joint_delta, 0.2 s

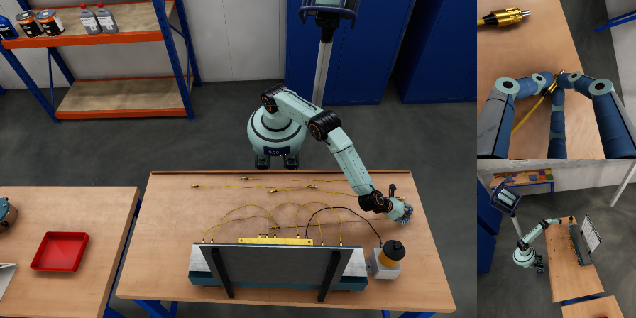R joints -33 60 61 -119 -49 132, 492 550 19, -13 75 -64, 80 47 38, 8, tips 0 -13 146, 7 4 144, -11 9 146. Torso joints 280. Base. Camera 1204 -18 1310, -62 -11 -78, -6 99 -10

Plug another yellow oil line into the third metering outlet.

R496477536515508484492t500502499i500500500m502497499 B500500500
